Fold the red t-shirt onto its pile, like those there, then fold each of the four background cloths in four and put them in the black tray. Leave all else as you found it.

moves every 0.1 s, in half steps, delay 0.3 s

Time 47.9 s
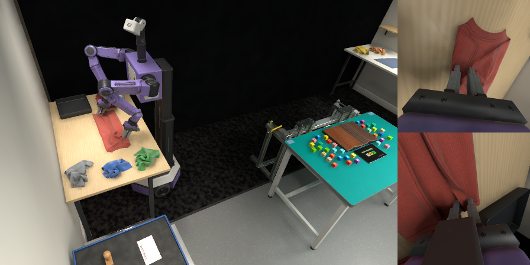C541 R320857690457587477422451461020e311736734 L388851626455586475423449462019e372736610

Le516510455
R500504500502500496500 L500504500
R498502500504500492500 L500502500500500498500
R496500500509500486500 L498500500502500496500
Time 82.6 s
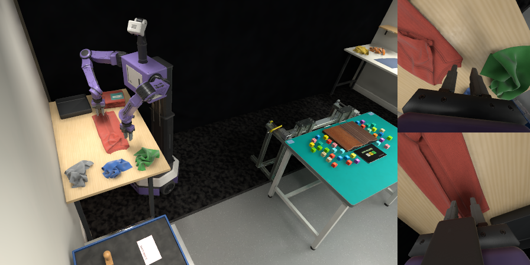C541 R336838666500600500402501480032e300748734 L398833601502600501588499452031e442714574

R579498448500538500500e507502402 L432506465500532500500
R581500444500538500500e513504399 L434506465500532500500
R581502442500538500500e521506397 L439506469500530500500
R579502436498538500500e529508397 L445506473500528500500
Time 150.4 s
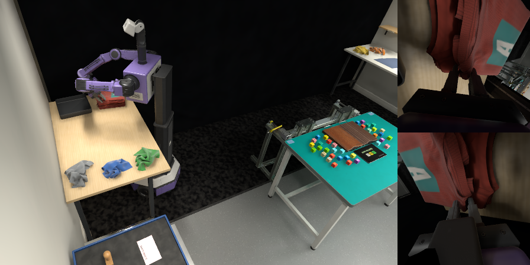C541 R312838753554583518421556474024e350750759 L322836715552582524576443530026e325752637

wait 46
R494504500500500506510 L496504498498500504510
R488504497498500510500 L492502496496500508500
R482502495495500518500 L484502493493500516500
R478502493493500522500 L479500489491500520500
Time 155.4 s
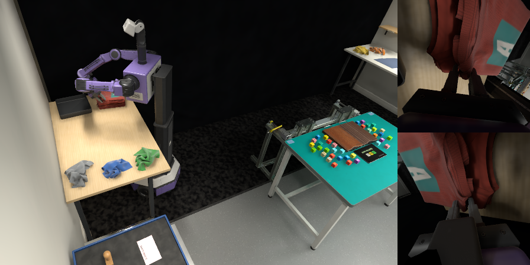C541 R312838753553583518421556474030e350750759 L322836715551582524577444530034e325751637

R470498491491500526500 L473500485489500525500
R465498488489500529500 L465498480487500527500
R461498486488500531500 L461500482485500529500
R459498484488500531500 L459498484487500529500
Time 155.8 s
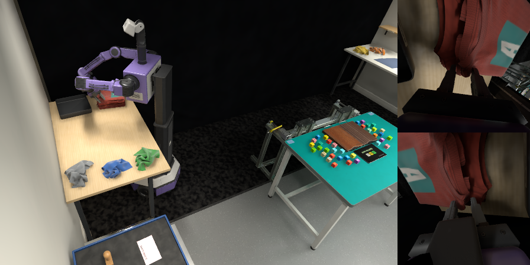C541 R308838752543589515415545473034e350744761 L319834713542589520582454533036e325747637

R465494486491500528500 L465494486487500527500
R473488489491500524500 L471488487489500523500
R481476489493500522500 L481476489491500522500
R484464491493500520500 L486466491491500518500e512450507
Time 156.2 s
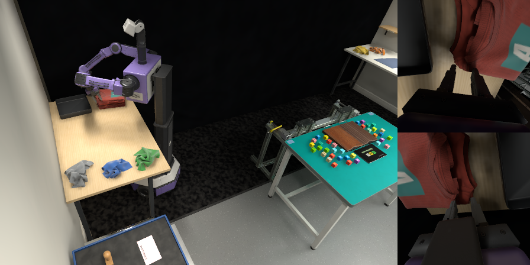C541 R300837750526596509408527470034e352737763 L312833711526596512589472536036e326740639

R490458492493500518500 L492458494493500516500
R494456494493500514500 L496458494493500514500
R500460496495500512500 L500460494493502512500
R504464496498502510500 L502464494494502510500
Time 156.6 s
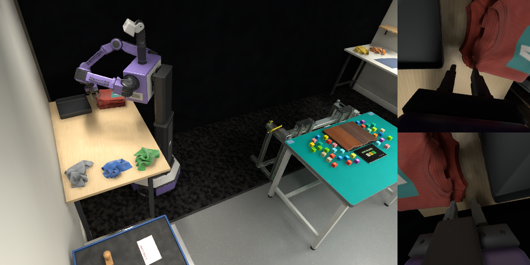C541 R297831748513599505406514469034e354728766 L309826709514599507591484537036e328732640

R512468497498504510500 L504468494496504510500
R518468495498506510500 L508468492496506510500
R524468493496508508500 L512468491498508508500
R528470491498508506500 L518470491498508508500
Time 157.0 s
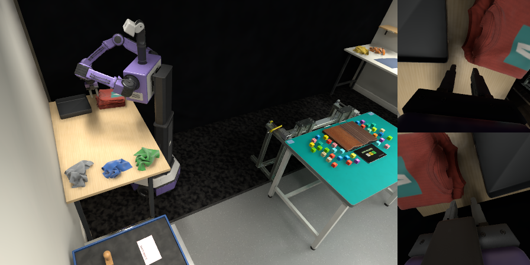C541 R297824747506600502405507470034e358720768 L310819708507600504593492537036e330725639

R530474493498510506500 L518476491498510506500
R530478495498510504500 L518480491498510504500
R526484497498508502500 L516484491498508502500
R522490499 L514488495
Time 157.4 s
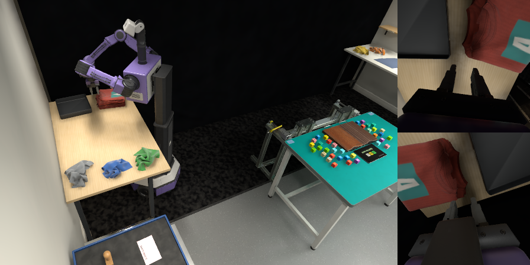C541 R302817745502600501403502475034e363711769 L312812707502600502595497532036e332719637

R514498501500502500500
R508502500500502500500 L504502498500502500500
hold
hold
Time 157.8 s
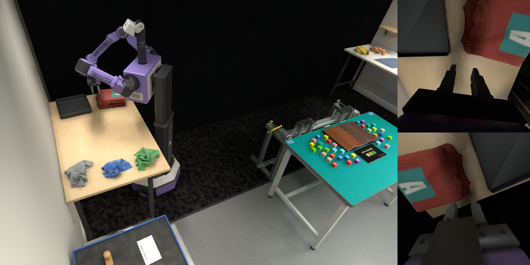C541 R306814745500600500402500478034e366707770 L315809705501600501596498529036e334717636

hold
B500500503
B500500510
B500500522
R498506496 B500500533
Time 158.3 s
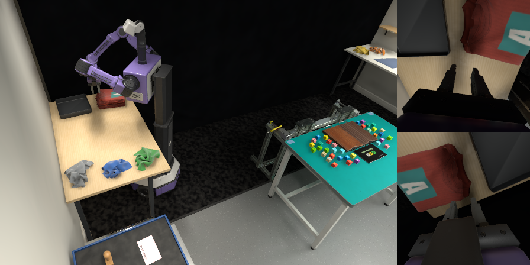C541 R306814745500600500402500479034e366706769 L315809705501600501596498528036e334717635

L498506496 B500500544
B500500553
B500500561
R500506498 B500500568
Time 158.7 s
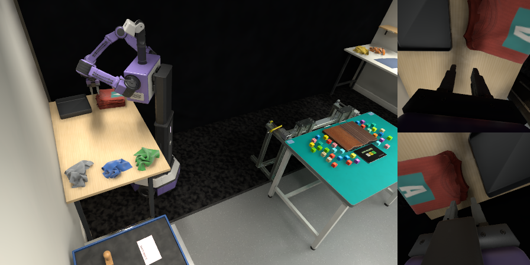C541 R303814736500600499404500472034e360707763 L314809697501600501594498535036e340717627

L502504498 B500500573
B500500577
B500500579
B500500579
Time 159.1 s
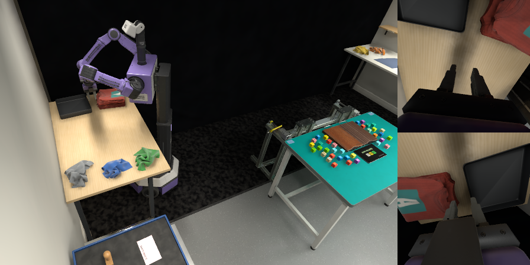C541 R297814711500600500411500454034e347707748 L316809675501600502585498552036e355717611

B500500577
B500500575
B500500570
B500500564
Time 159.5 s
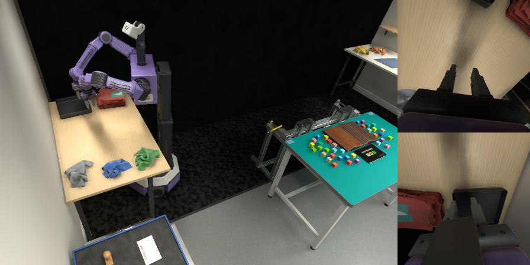C541 R297814680500600500424500435034e337707728 L323809649500600502571498571036e377717596

B500500556
B500500547
B500500537
R500506504 L498506504 B500500527
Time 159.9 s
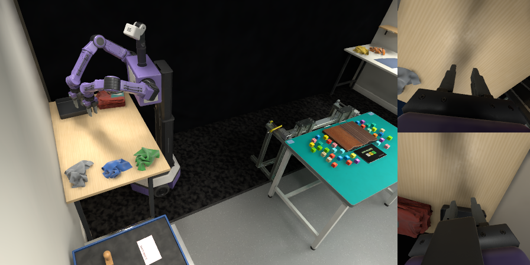C541 R302814653500600500439500421034e332707709 L335809629500600502555498584036e397717588

B500500515
R498506504
hold
hold
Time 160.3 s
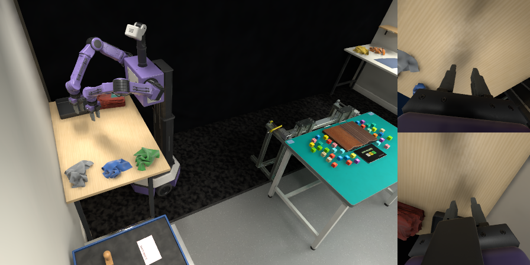C541 R307814641500600500448500415034e331707701 L342809620500600502546498589036e406717586

hold
hold
R500502500 L514504491500504500492
R500502500 L529508481500510500500
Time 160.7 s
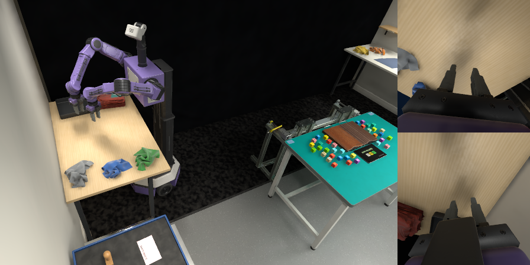C541 R307814641500600500448500415034e331707702 L342809620500600502546498589036e406717586

L550514470500516500500
L564520461500522500500
L580524452500528500500
L591530446500532500500
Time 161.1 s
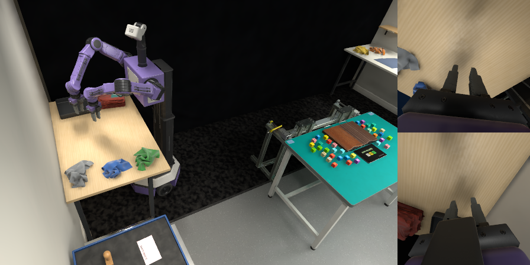C541 R307814641500600500448500415034e331706702 L345809618500600502549498587028e409716583

L597534443500534500500
L599538443500534498500
L601538447500534498500
L603540451500534498500
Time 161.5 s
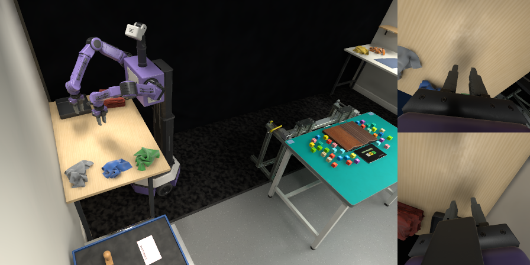C541 R307814641500600500448500415034e331706702 L359813609500600502563499578028e423716576

L604542453500536500500e593506481
L606542453500536500500
L606544455498536498500
L606546455498536498500
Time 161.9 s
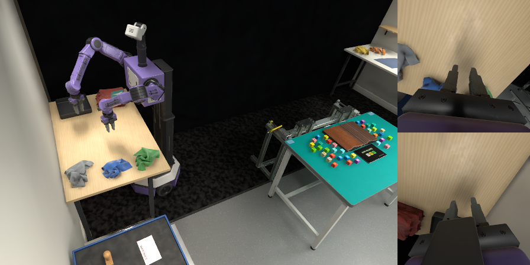C541 R307814641500600500448500415034e331706702 L376818600500600502578498563028e439718570

L604550455498538498500
L602554457498538498500
L598560459498538498500
L592566463498536498500
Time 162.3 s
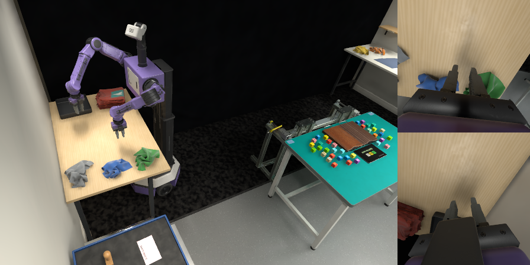C541 R307814641500600500448500415034e331706702 L394825591500600502590499544028e457720569

L578570470498532498500
L561570479498528498500
L543564488500520498500
L530556495500514498500
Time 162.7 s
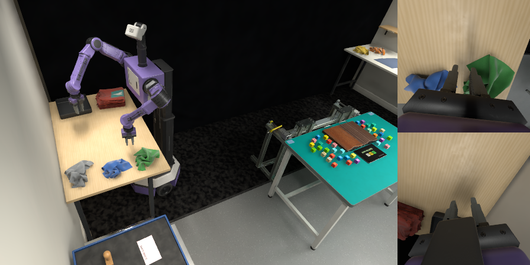C541 R307814641500600500448500415034e331706702 L410835585500600502597499522028e466722570

L516538497
L508522500498504500500
hold
L500506500
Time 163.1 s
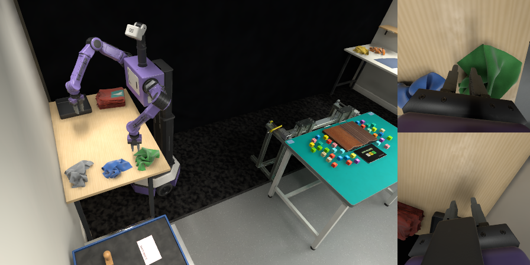C541 R307814641500600500448500415034e331706702 L417845583502600502599498510028e465726568

hold
L500508500
L500518500
L502530500
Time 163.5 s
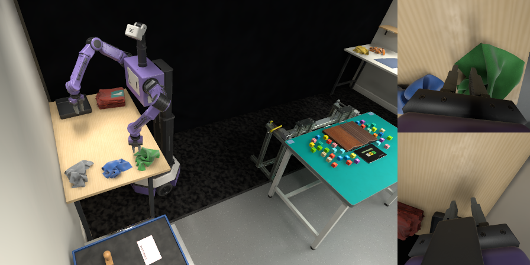C541 R307814641500600500448500415034e331706702 L418846583501600501600498509028e465726568

L502536498
L504538498
L502540500
L504538500
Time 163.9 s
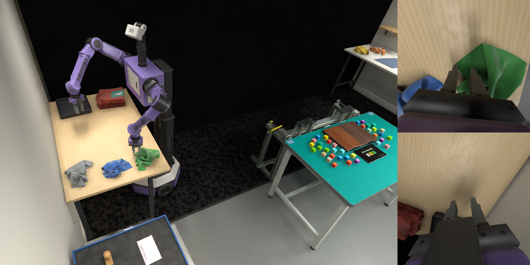C541 R307814641500600500448500415034e331706702 L418849583502600501600498509028e465730567

L502528500
hold
hold
L500508500
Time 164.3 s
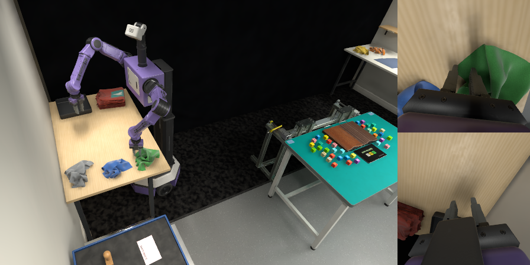C541 R307814641500600500448500415034e331706702 L418855583502600501600498509028e465735565

hold
L500508500502500500492
hold
L500508500500500500492
hold
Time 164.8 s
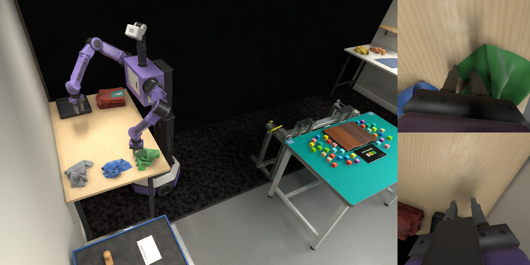C541 R307814641500600500448500415034e331706702 L418855583502600501600498509021e465735565

L500508500500500500494
hold
L500508500500500500497
hold
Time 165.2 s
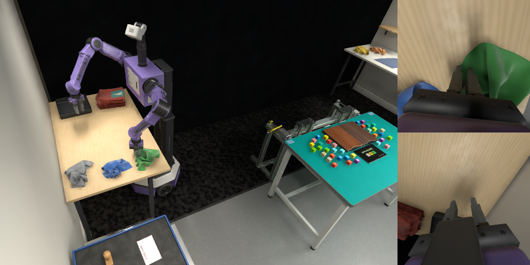C541 R307814641500600500448500415034e331706702 L418855583502600501600498509006e465735565

hold
hold
hold
hold
hold
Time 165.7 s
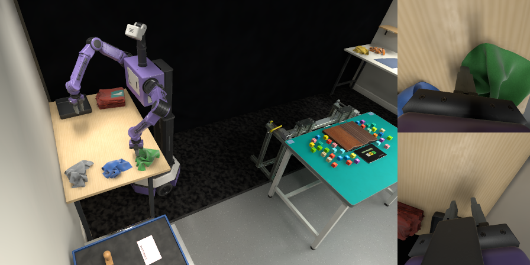C541 R307814641500600500448500415034e331706702 L418855583502600501600498509000e465735565

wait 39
L502498500
L504486498
L504476500
L506474500e507468512
L504484502
hold
hold
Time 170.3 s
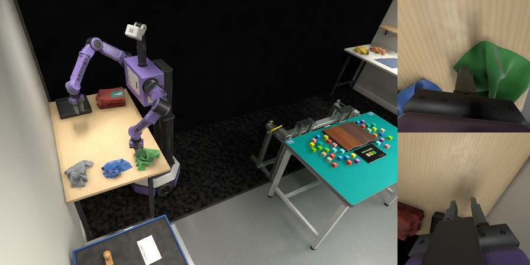C541 R307814641500600500448500415034e331706702 L419852582501600501600498509000e466731566

L500506500
hold
L500504500500500500540
L506502502500500500540
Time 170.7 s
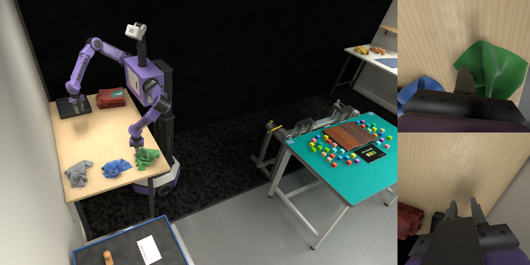C541 R307814641500600500448500415034e331707702 L419849582502600501600498509000e466729567

L510498500500500500540
L514496501500500500517
L514494501
hold
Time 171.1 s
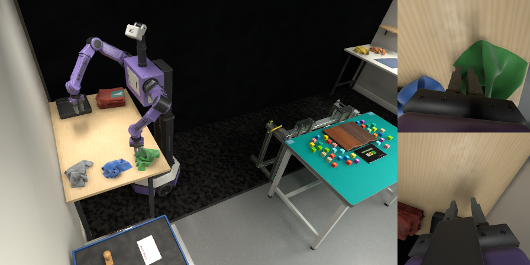C541 R307814641500600500448500415034e331707702 L420849583502600501600498509040e467728567

hold
hold
hold
L502514500
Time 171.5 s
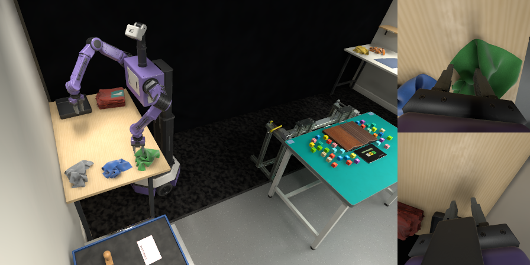C541 R307814641500600500448500415034e331707702 L422847583501600501600498509048e467726569

L504524502
L506532502
L506536504
L504536504
L504534504
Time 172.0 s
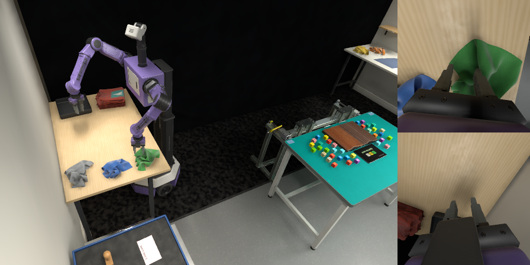C541 R307814641500600500448500415034e331707702 L422849583502600501600498509048e467728568

L502526504
hold
hold
hold
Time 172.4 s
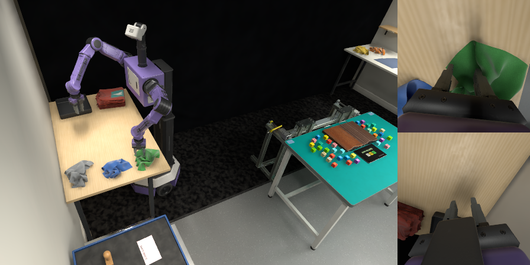C541 R307814641500600500448500415034e331707702 L423854584502600501600498509048e468734566

hold
L500508500502500502497
L500508500502500502508
L500508500502500502497
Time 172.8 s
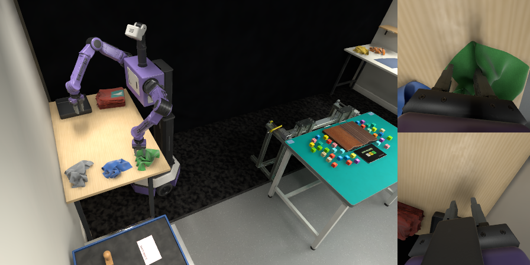C541 R307814641500600500448500415034e331707702 L423855584502600501600498509048e468734566

L500510500
L500510500500500500497
hold
L498510500500500502497
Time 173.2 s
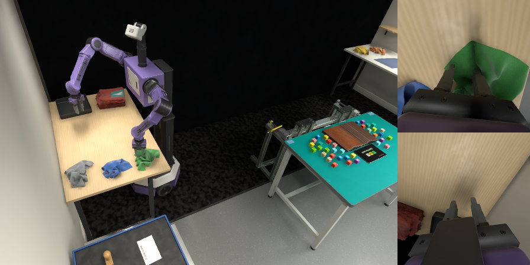C541 R307814641500600500448500415034e331707702 L423855584502600502600498509042e468734566

hold
L498508498500500502497
hold
L498510498500500502497
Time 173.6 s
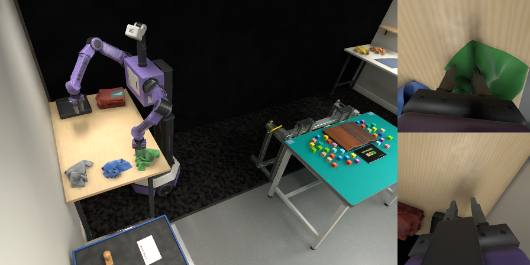C541 R307814641500600500448500415034e331707702 L423855584502600501600498509037e468734566

hold
L500508500502500502497
hold
L498510500500500500497
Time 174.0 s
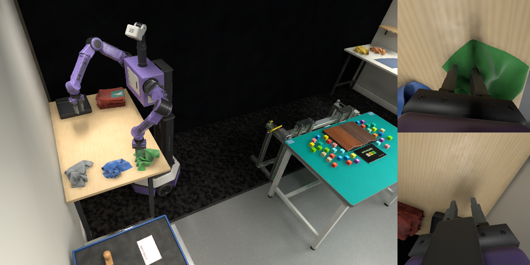C541 R307814641500600500448500415034e331707702 L423855584502600501600498509031e468734566

L498510500500500500500
L498510500500500500497
hold
L500508498500500502497
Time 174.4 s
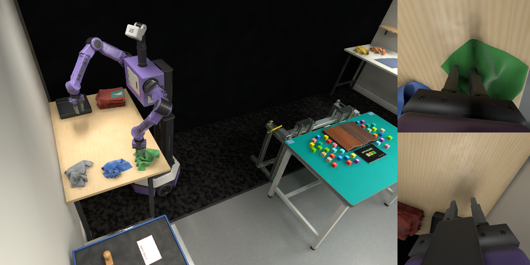C541 R307814641500600500448500415034e331707702 L423855584502600501600498509026e468734566

hold
L498510498502500502497
hold
L498510500500500502497
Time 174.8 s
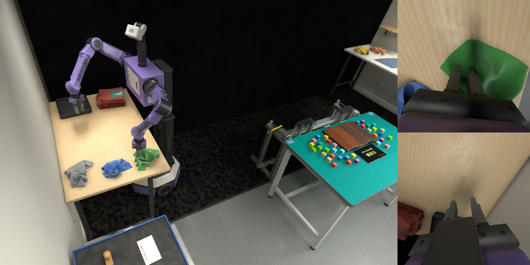C541 R307814641500600500448500415034e331707702 L423855584502600501600498510020e468734566

hold
L500510500500500500497
hold
L500508498502500500497
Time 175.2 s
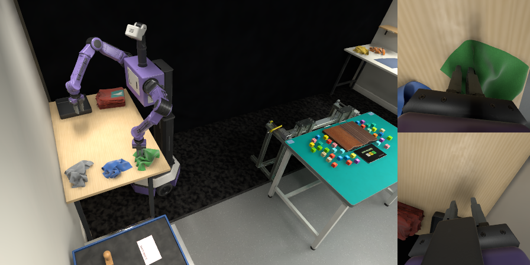C541 R307814641500600500448500415034e331707702 L423855584502600501600498510015e468734566

hold
L498510498500500502497
hold
L500508500500500502497
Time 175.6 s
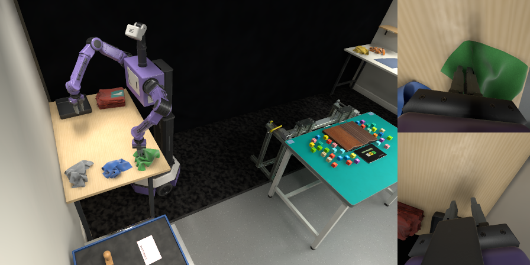C541 R307814641500600500448500415034e331707702 L423855584502600501600498510009e468734566

hold
hold
hold
hold
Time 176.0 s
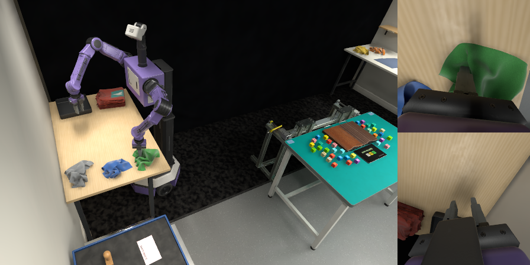C541 R307814641500600500448500415034e331707702 L423855584501600501600498510000e468734566

hold
L498500500
L498492498e500486504
L496484498e498476506
L496480498e496474508
L496480500e494472508
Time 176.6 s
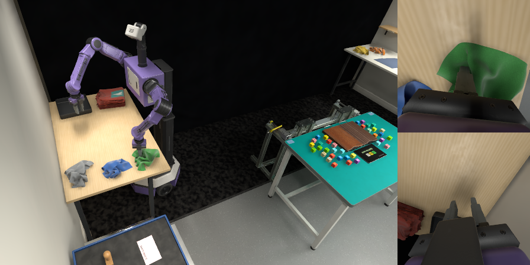C541 R307814641500600500448500415034e331707702 L423854584501600501600499510000e468733566

L496482500e494476508
L498490500
L500498500
hold
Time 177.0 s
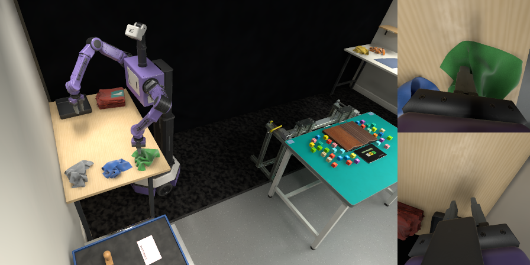C541 R307814641500600500448500415034e331707702 L422849583501600501600499510000e467728568

hold
hold
L492500498500498500540
L486496495500494500540
L480492495500492500540
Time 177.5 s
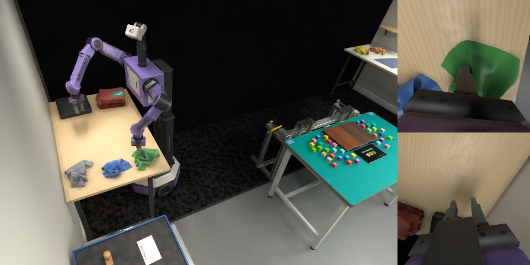C541 R307814641500600500448500415034e331707702 L422848583501600501600499510000e467727568

L482492495500492500518
L488496497
hold
hold
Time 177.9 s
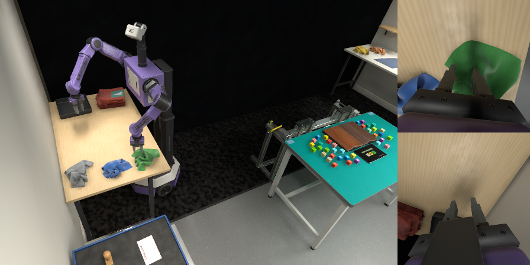C541 R307814641500600500448500415034e331707702 L419846583501600501599499513046e467726568

hold
L496512500502490494500
L492518502505482488500
L492528502505478486500
L492534502503480488500
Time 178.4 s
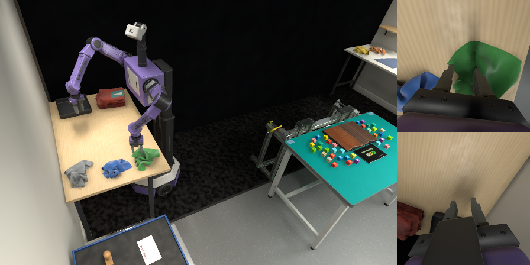C541 R307814641500600500448500415034e331707702 L419846582501600501599498515046e467726568

L496538502500486492500e489546485
L500540502
L502538502
L500532502
